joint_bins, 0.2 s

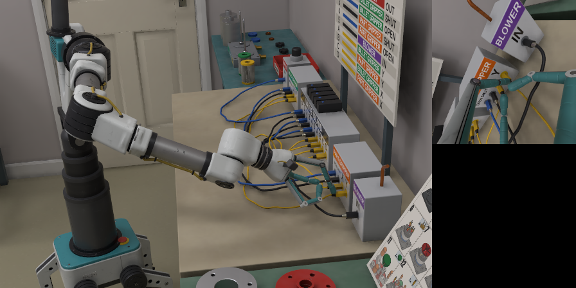R joints 90 109 -109 85 -41 9 -47, 512 -794 68, 82 -28 -51, -48 17 -86, 15, tips 0 10 194, 13 7 146, -14 8 146. Torso joints 255. Base. Camera -252 -1905 877, 33 83 -45, 91 -40 -6

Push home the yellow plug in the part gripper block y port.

128 128 128 128 128 128 128 29 128 124 129 128 128 128 128 128 128 128 128 128 128
